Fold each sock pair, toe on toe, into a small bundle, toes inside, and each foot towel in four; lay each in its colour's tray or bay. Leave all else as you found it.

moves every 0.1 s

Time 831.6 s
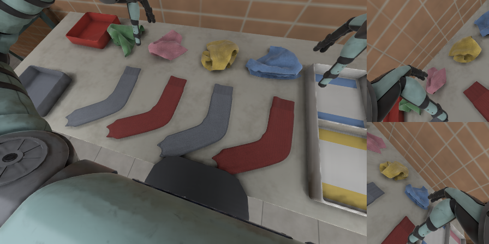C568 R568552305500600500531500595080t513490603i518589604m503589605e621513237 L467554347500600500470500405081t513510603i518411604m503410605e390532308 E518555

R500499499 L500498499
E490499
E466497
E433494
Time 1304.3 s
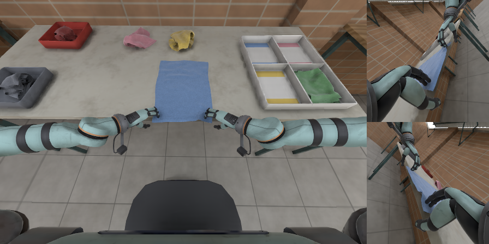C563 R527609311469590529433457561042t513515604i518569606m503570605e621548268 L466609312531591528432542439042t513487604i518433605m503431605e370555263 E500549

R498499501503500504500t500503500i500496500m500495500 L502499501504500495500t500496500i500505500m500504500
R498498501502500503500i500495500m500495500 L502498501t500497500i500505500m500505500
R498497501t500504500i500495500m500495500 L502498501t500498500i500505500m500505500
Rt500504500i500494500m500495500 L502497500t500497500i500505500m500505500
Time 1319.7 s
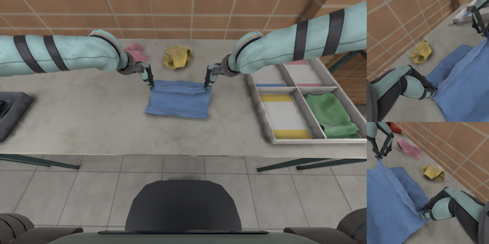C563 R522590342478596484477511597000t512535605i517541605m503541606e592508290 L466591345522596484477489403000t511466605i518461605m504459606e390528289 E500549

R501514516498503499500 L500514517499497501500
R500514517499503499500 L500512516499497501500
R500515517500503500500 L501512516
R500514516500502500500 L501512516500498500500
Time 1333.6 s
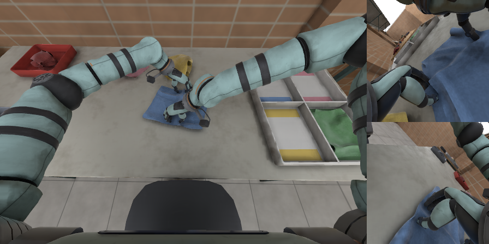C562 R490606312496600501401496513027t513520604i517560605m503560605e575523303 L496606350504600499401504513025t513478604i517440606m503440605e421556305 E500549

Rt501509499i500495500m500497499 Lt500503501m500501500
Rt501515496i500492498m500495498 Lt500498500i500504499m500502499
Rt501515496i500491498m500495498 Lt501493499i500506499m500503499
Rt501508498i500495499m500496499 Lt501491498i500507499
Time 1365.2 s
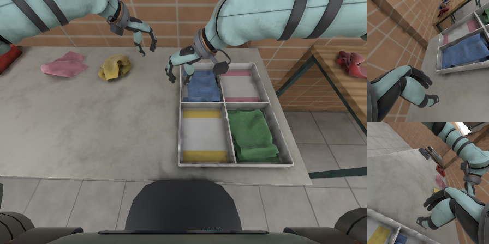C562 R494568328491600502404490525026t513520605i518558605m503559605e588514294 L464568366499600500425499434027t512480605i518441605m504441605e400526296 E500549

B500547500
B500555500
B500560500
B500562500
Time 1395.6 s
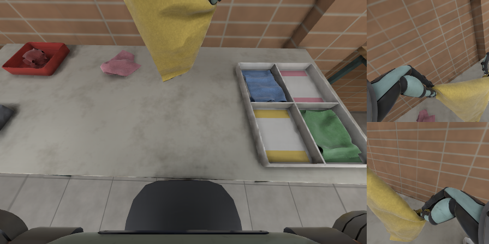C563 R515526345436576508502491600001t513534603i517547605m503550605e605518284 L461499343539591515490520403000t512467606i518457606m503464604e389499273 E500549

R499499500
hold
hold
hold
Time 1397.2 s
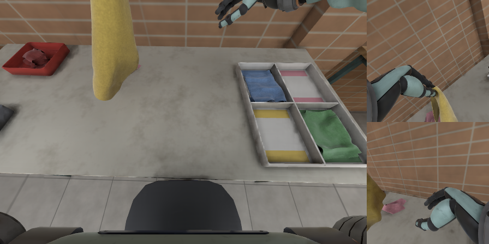C563 R522534342423563503502498600035t513515605i518563606m503563605e615526276 L465492342528594521491524403000t512467606i518457606m503464604e396492275 E500549

R512508493498500508500 L508489498503499505500
R508504495499500505500 L505492498
L502496498
L499499499
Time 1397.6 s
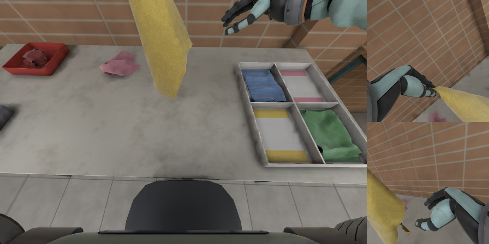C562 R526536340418557502502500600035t513515605i518563606m503563605e618528271 L468489342524594523491526404000t512467606i518457606m503464604e399490276 E500549

L498499499500500500500
hold
hold
hold
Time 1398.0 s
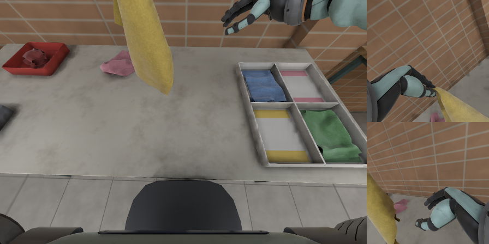C563 R526536340418558501502500600035t513515605i518563606m503563605e618528271 L468489342524594523491526404000t512467606i518457606m503464604e399490276 E500549

R499498498
hold
hold
hold
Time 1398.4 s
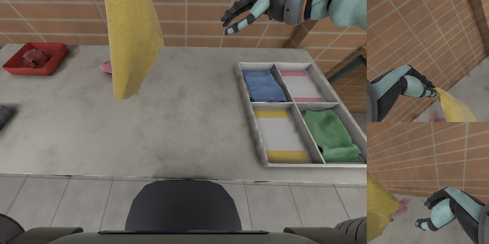C563 R525536340418558501502500600035t513515605i518563606m503563605e618528271 L468489342524594523491526404000t512467606i518457606m503464604e399490276 E500549

hold
hold
hold
hold
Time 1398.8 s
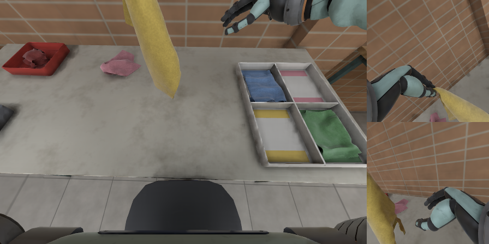C563 R525536340418558501502500600035t513515605i518563606m503563605e618528271 L468489342524594523491526404000t512467606i518457606m503464604e399490276 E500549

hold
hold
hold
hold
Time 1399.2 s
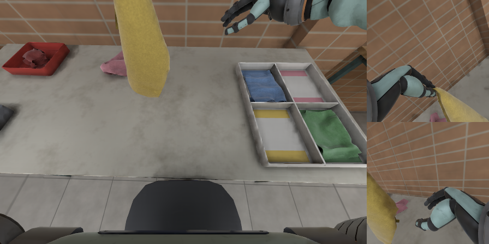C563 R525536340418558501502500600035t513515605i518563606m503563605e618528271 L468489342524594523491526404000t512467606i518457606m503464604e399490276 E500549

hold
hold
hold
hold
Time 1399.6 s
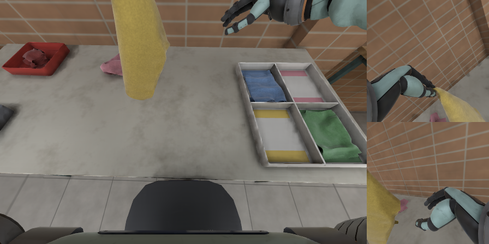C563 R525536340418558501502500600035t513515605i518563606m503563605e618528271 L468489342524594523491526404000t512467606i518457606m503464604e399490276 E500549

hold
hold
hold
hold
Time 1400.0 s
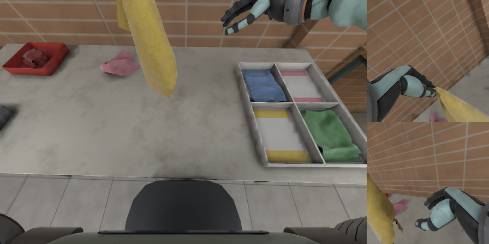C563 R525536340418558501502500600035t513515605i518563606m503563605e618528271 L468489342524594523491526404000t512467606i518457606m503464604e399490276 E500549

hold
hold
hold
hold
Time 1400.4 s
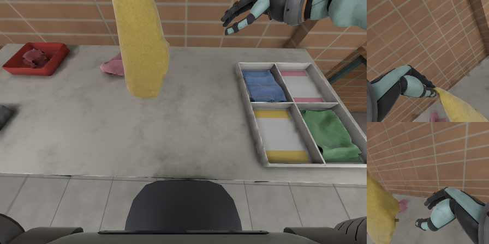C563 R525536340418558501502500600035t513515605i518563606m503563605e618528271 L468489342524594523491526404000t512467606i518457606m503464604e399490276 E500549

hold
hold
hold
hold
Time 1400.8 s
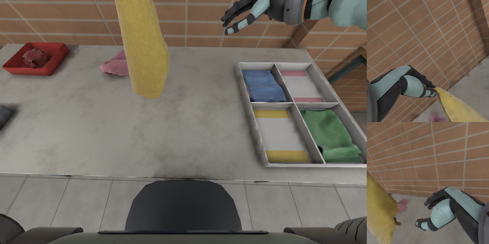C563 R525536340418558501502500600035t513515605i518563606m503563605e618528271 L468489342524594523491526404000t512467606i518457606m503464604e399490276 E500549

hold
hold
hold
hold
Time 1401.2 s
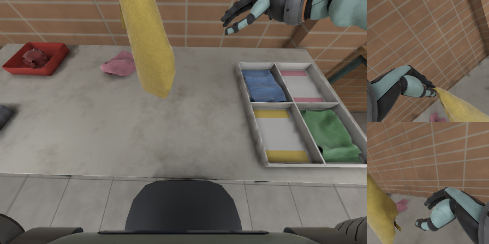C563 R525536340418558501502500600035t513515605i518563606m503563605e618528271 L468489342524594523491526404000t512467606i518457606m503464604e399490276 E500549

hold
hold
hold
hold
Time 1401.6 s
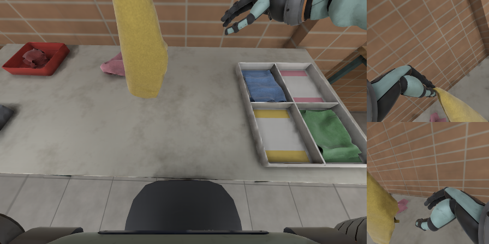C563 R525536340418558501502500600035t513515605i518563606m503563605e618528271 L468489342524594523491526404000t512467606i518457606m503464604e399490276 E500549

hold
hold
hold
hold
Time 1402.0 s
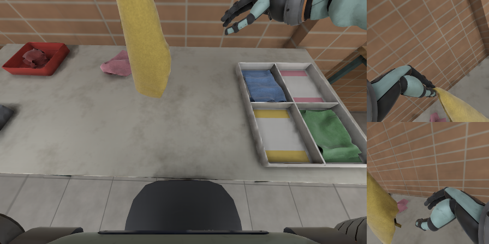C563 R525536340418558501502500600035t513515605i518563606m503563605e618528271 L468489342524594523491526404000t512467606i518457606m503464604e399490276 E500549

hold
hold
hold
hold
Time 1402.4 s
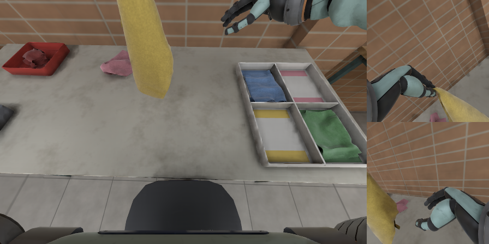C563 R525536340418558501502500600035t513515605i518563606m503563605e618528271 L468489342524594523491526404000t512467606i518457606m503464604e399490276 E500549

hold
hold
hold
hold
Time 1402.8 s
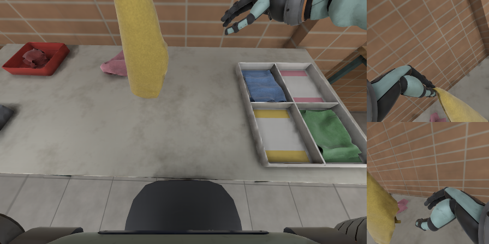C563 R525536340418558501502500600035t513515605i518563606m503563605e618528271 L468489342524594523491526404000t512467606i518457606m503464604e399490276 E500549

hold
hold
hold
hold
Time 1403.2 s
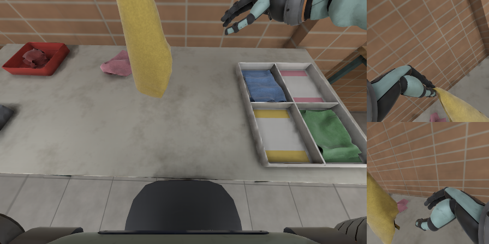C563 R525536340418558501502500600035t513515605i518563606m503563605e618528271 L468489342524594523491526404000t512467606i518457606m503464604e399490276 E500549

hold
hold
hold
hold
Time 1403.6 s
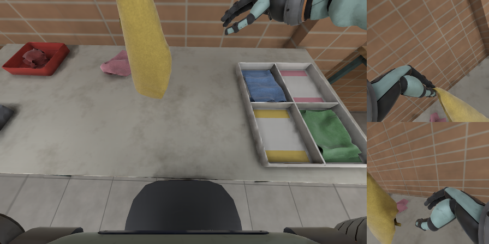C563 R525536340418558501502500600035t513515605i518563606m503563605e618528271 L468489342524594523491526404000t512467606i518457606m503464604e399490276 E500549

hold
hold
hold
hold
